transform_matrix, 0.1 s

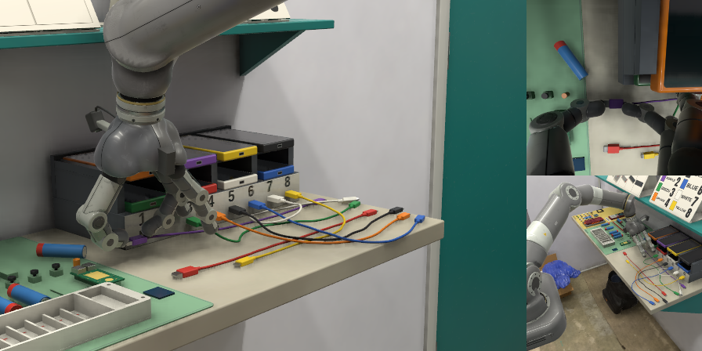R 692 431 28, 24 -8 -97, 0 -100 9, 25, tips 0 -26 158, 30 106 170, 0 22 160, -30 106 170. Camera -204 1061 352, 70 -68 -22, -70 -72 -1
matrix: 0.971 -0.003 0.238 0.692 0.018 -0.996 -0.084 0.431 0.237 0.085 -0.968 0.028; gripper: 0.025; thumb: 0.000 -0.026 0.158; index: 0.030 0.106 0.170; middle: 0.000 0.022 0.160; ring: -0.030 0.106 0.170

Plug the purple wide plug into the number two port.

matrix: 0.972 0.011 0.233 0.688 0.030 -0.996 -0.078 0.430 0.232 0.083 -0.969 0.028; gripper: 0.010; thumb: 0.000 -0.024 0.157; index: 0.030 0.106 0.171; middle: 0.000 0.018 0.158; ring: -0.030 0.106 0.171
